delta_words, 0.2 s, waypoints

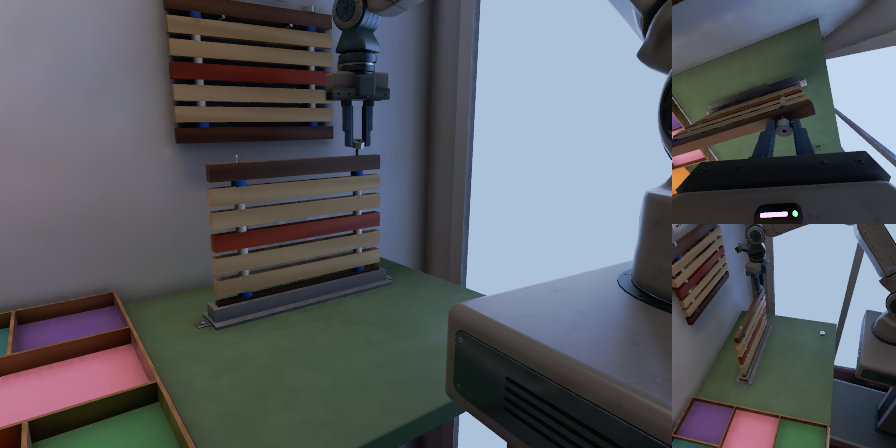R 41 24 854, 0 100 0, 94 0 35, 24. Base. Camera 315, 0 21 98, 100 1 0

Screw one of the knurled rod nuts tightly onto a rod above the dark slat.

R left 1 down 4 close 5 B500500500
